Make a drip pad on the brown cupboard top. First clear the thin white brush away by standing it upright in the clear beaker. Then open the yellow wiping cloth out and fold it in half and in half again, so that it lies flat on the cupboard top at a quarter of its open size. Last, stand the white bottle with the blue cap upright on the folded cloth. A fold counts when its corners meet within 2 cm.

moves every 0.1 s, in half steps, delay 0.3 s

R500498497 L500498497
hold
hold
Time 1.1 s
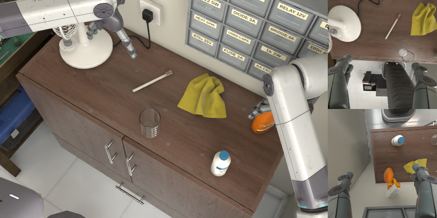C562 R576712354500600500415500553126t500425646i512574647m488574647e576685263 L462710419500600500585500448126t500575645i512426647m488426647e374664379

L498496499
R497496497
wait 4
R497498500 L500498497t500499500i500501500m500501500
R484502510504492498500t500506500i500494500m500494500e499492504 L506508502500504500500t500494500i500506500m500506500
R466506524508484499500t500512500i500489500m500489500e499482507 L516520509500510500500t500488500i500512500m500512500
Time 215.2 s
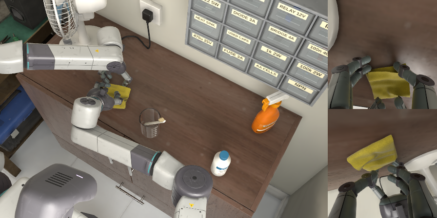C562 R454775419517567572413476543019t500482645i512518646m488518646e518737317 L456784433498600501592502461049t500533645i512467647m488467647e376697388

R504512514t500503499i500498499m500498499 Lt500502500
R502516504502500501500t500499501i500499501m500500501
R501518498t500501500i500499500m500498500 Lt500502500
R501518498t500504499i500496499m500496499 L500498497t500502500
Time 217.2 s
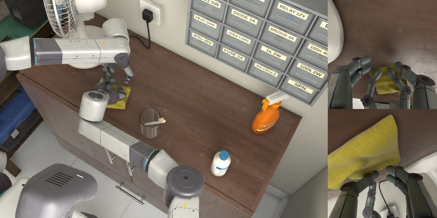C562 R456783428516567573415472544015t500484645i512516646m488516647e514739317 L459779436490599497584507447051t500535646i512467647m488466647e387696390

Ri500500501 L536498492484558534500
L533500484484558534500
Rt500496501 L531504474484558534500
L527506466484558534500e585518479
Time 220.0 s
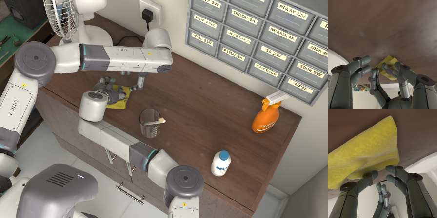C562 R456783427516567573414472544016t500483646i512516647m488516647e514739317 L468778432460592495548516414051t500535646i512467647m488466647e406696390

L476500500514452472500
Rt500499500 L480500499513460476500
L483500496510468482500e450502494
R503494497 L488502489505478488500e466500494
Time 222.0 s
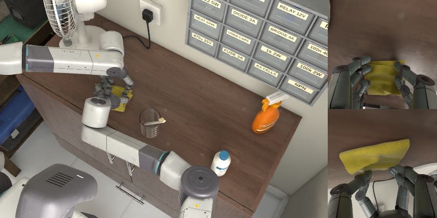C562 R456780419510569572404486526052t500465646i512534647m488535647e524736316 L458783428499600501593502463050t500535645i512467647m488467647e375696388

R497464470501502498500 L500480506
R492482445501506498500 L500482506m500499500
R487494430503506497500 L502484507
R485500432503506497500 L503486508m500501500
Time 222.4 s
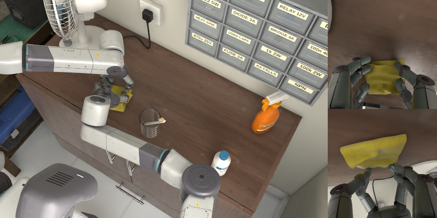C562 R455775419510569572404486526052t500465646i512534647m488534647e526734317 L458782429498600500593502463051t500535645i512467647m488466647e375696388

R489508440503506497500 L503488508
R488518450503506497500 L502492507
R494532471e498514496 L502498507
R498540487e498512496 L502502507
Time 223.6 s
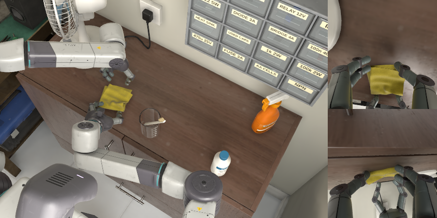C562 R452783402516567573406488531053t500464646i512535647m488534647e527740314 L459780433498600500593502463051t500535645i512467647m488467647e377696389

L517514493500512500500
L514518493500512500500
L507514495
R500498497 L501508493500502500500
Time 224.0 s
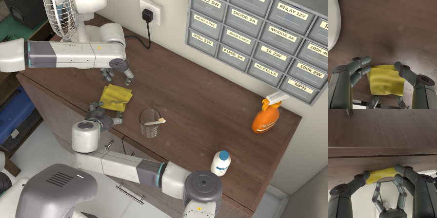C562 R452783402516567573406488531053t500464646i512535647m488534647e527740314 L459780433498600500592502461051t500535645i512467647m488467647e378696389

L498504490
Rt500500499 L495500488500498500500
L493500486e500498500
L492500485e498494499
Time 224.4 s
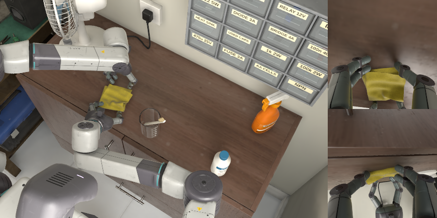C562 R452783402516567573406488531053t500464646i512535647m488534647e527740314 L461784432498600500590502456051t500534645i512467647m488467647e379698389

L491500486502498501500
L488500489
Rt500500501 L487500494499498502500
L486500498
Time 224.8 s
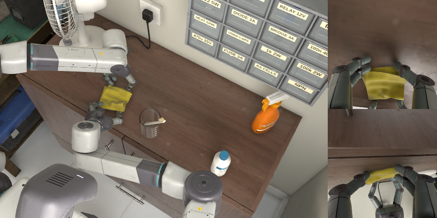C562 R452783402516567573406488531053t500464645i512535647m488534647e527740314 L460784430499600500590501457050t500534645i512467647m488467647e377696389

L484500500
R501498498 L483500501
L484500500
Rt500499500 L490500499
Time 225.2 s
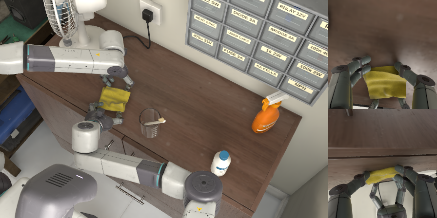C562 R452783402516567573406488531053t500464645i512535647m488534647e527740314 L458784429499600500591501458052t500536645i512467647m488467647e375697388

Lt500498500
hold
hold
hold
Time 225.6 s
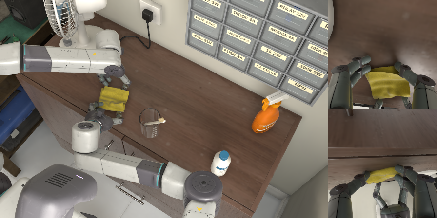C562 R452783402516567573406488531053t500465645i512535647m488534647e527740314 L456784430499600500591501458052t500536646i512467647m488467647e374697388

Lt500497500
R500490494t500505500i500494500m500494500
R498476487500502503500t500511500i500489500m500489500 Li500499499
R498460490502504507500t500512500i500488500m500488500
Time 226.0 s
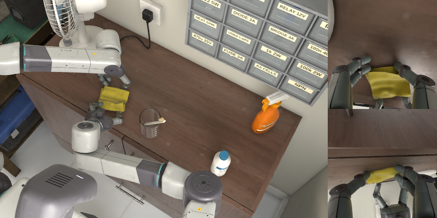C562 R452783402516567573406488531053t500465645i512535647m488534647e527740314 L456784430499600500591501458052t500536646i512467647m488467647e374697388

R500450500501506511500t500512500i500488500m500488500
R502456515501508511500t500512500i500488500m500488500 Li500500501
R502470531501510511500t500503499i500498499m500498499
R501486541501508511500t500506498i500495498m500495498
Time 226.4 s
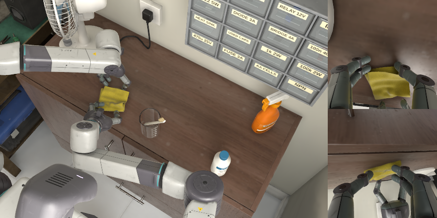C562 R452778400515567573407485533032t500475645i512524647m488524647e528739314 L456784430499600500591501458051t500535646i512466646m488467647e374697388

R502496544499506510500t500503500i500496500m500496500 Li500501500
R502500544501506508500t500502500i500498500m500498500
R502500544501508508500t500503499i500497500m500497500
R502500544502508510500t500499501i500501501m500501501e474492509 Lt500498500
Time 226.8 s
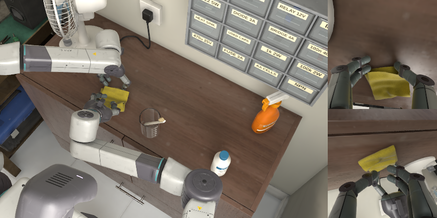C562 R452774408514568572411477539016t500484644i512517646m488516646e525738315 L456784430499600500591501458051t500535646i512466647m488467647e374697388

R500500545502506510500t500501500i500499500m500499500
R501504538501504508500t500499501i500499500m500499500
R502510525500504506500t500501500
R504514514t500504499i500496499m500496499
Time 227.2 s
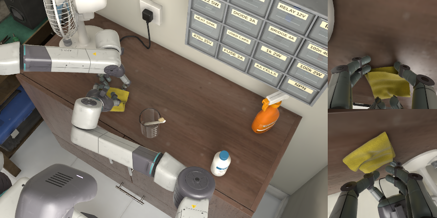C562 R452774417513569571414472543012t500485645i512515646m488515646e519737317 L456784430499600500591501458051t500534646i512466647m488467647e373697388

R502516507502500501500t500501500i500499500m500499500
R500516503t500503499i500497499m500498499
R502518501t500498501i500501501m500501501
R500518500
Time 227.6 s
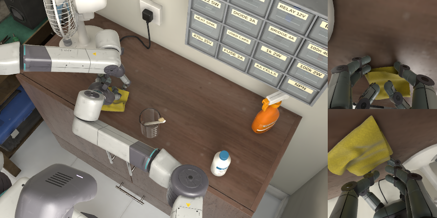C562 R452777423513569571416469545008t500487645i512512646m488512646e516738317 L456784430499600500591501458050t500534646i512467647m488467647e373697388

R502518501
R502512501
R501506498
Lt500499500
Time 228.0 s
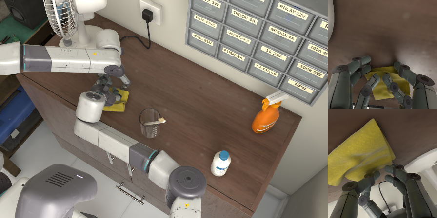C562 R452782424512569571416469545009t500486645i512513647m488513647e515740316 L456784430499600500591501458050t500534646i512467647m488467647e373697388

hold
hold
L498488499
L496476499t500502500i500498500m500497500
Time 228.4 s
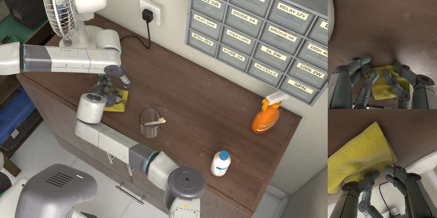C562 R452783424512569571416469545010t500486645i512513647m488513647e515740316 L456784430499600500591501458050t500534646i512467647m488467647e374697388

L496466499t500508500i500492500m500492500
L494466498t500511500i500490500m500490500
Rt500498501i500501500 L494472489500504500500t500508500
L495480482500506500500
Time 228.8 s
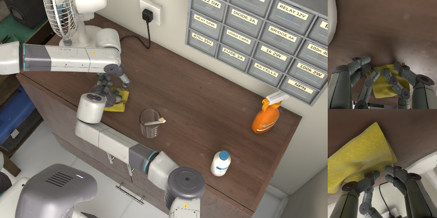C562 R452783424512569571416469545009t500486645i512513647m488513647e515740316 L455781430498600500591502458052t500535646i512466647m488465647e372696387

L498488485
hold
hold
hold
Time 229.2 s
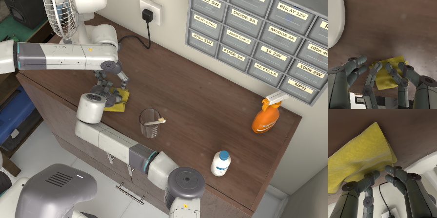C562 R452783424512569571416469545010t500486645i512513647m488513647e515740316 L454777428498600500590501456070t500544646i512457647m488457647e370695387

L495502493504498495500t500498500i500501500m500502500
L492508491507496492500t500492500i500506500m500506500
L492510488505496491500t500497500i500502500m500502500
Rt500498501 L498512487504494493500t500501500
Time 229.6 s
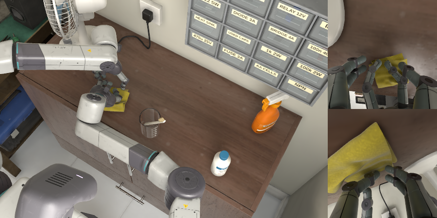C562 R452783424512569571416469545010t500486645i512514647m488513647e515740316 L454777428499600501590501456070t500544646i512457647m488457647e369695386

L502516489504492498500
L502520489503488503500e512500505
Ri500500501 L502518491
Rt500497501i500500501 L502512494502496501500
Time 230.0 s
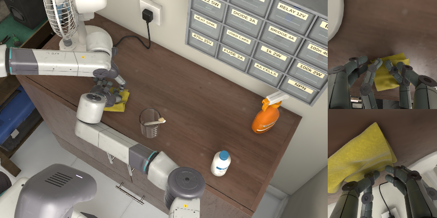C562 R452783424512569571416469545010t500486645i512513647m488513647e515740316 L453780426504600504592498460065t500541646i512459647m488459647e365696385

Ri500499500 L501506496
L500502497
Ri500500499
Rm500501500
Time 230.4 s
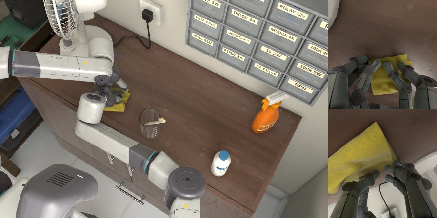C562 R452783424512569571416469545010t500486646i512513647m488513647e515740316 L453783425502600506593500464066t500542646i512459647m488458647e366697386

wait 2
R501498496500494500500
R501498493500490500500 L500502497
R502500491499486502500
R501500490499486502500
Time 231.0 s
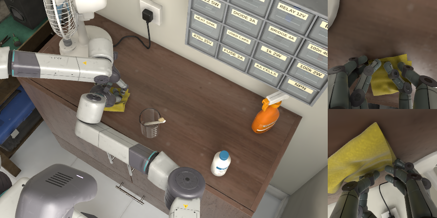C562 R452783424512569571416469545010t500486646i512513646m488513647e516740316 L453783425503600506593500464066t500542645i512459647m488458647e366697386

R502500491500486500500 Lt500501500
R501498493500486500500
Rt500498500
hold
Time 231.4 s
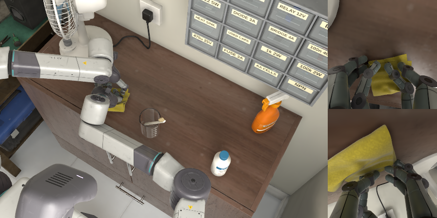C562 R452783423505569572412469537010t500485646i512513646m488514647e520741315 L453784425503600505593499464066t500542645i512459647m488458647e366697386

R498500496500498500500
hold
hold
hold
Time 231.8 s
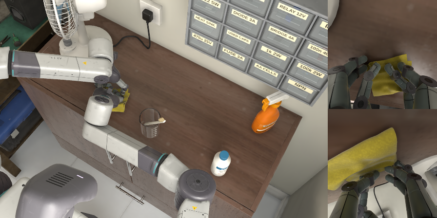C562 R452783423502569572411469532011t500485645i512513646m488514647e522741315 L453784425503600505593499464066t500542645i512459647m488459646e366697386

L500500497498500496500
L497496497496500489500
L497494497496500486500t500501501
Rt500499501e499494502 L497494497496500486500
R501498496499506502500 L500496497498500490500
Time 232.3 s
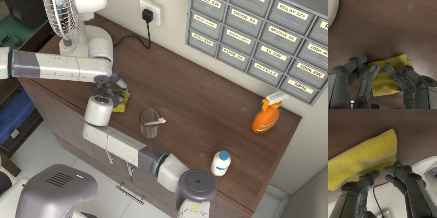C562 R452783422501569572410469531011t500485645i512513646m488514647e522741315 L453783425505600505593497464066t500542645i512459647m488458646e364697385

R501498496499510502500 L500498497t500499500m500501501
R500498494502512501500t500498501
R500498494502512501500
R500500494500512500500
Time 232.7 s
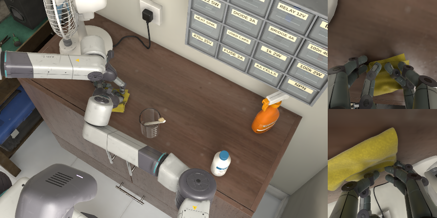C562 R452783422503569572411469534010t500486645i512513646m488514647e521740315 L453783425513599503593489464067t500543646i512459647m488458646e361698384

R500500494500512500500
R498498496500508500500
hold
hold
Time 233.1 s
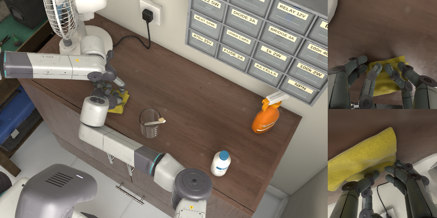C562 R452783422508569572414468540010t500486645i512513646m488514647e519740316 L453782425512599503593489464066t500542646i512459647m488459647e361698384

hold
L502502501500488500500
L500502506500478503500
L502504504499480507500
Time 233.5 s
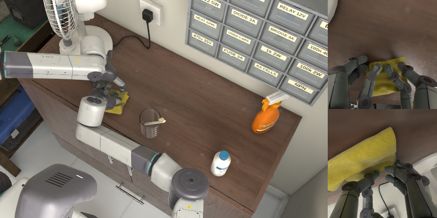C562 R452783421510569572415469543010t500486646i512513646m488514647e517741316 L453782425512599503593489464066t500542646i512459647m488459647e361698384

L503504503501486511500
L503506500504492514500
L503506497504498514500
L501504496502500510500
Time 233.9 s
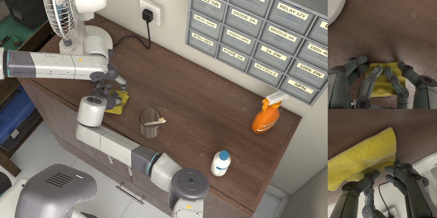C562 R452783422510569572415469543010t500486646i512513646m488514647e517741316 L453783427507600504597494477066t500542646i512459647m488459647e364698385

L500502497
R500500500500498500500
R497500500500494500500 Lt500501500
R496498502500492500500
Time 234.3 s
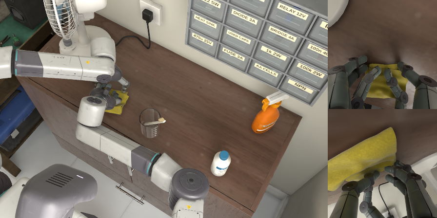C562 R452783421510569572415469543010t500486646i512513646m488514647e517741316 L453784427500600506597501478066t500542646i512459647m488459647e368697386

R496500502500492500500
R496500502500492500500 Lt500500499m500499499
R496500502499492502500
R497500500500494503500 Lt500501500
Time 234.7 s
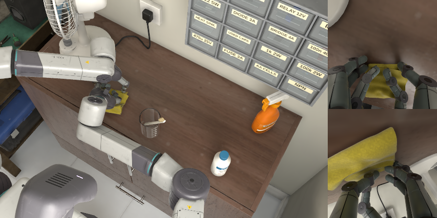C562 R451783422507569572413469539011t500485646i512513646m488514647e518740316 L453784427500600506597501478066t500542646i512459647m488459647e368697386

Rt500500501
R498500499t500501500
R498500499500500500500
hold
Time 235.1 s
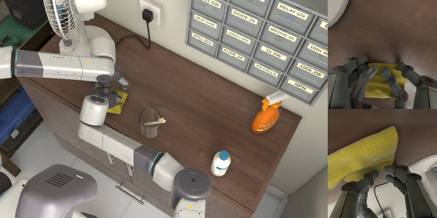C562 R451783422504569572412469535012t500484646i512513646m488514647e519740316 L453784427500600506597501478066t500542645i512459647m488459646e368697386

Lm500500501
R500498500500492494500 L497498497498500493500t500502501
R499498502499484486500 L496494499496500483500
R497496503499480480500 L494492498494502476500t500501500
